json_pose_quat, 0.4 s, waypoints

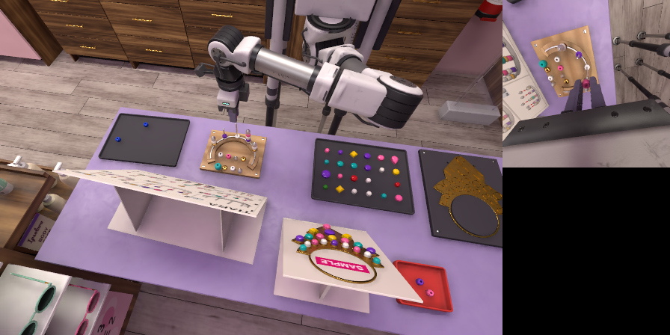R 490 -228 133, 0 0 -100, -100 0 0, 15. Base. Camera 975 -77 714, -48 -10 -87, -19 98 -1
{"arm": {"position": [0.490, -0.228, 0.133], "rotation": [0.001, 0.708, -0.707, -0.001], "gripper": 0.015}, "base": [0.000, 0.000, 0.000]}

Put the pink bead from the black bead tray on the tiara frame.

{"arm": {"position": [0.487, -0.225, 0.096], "gripper": 0.009}}
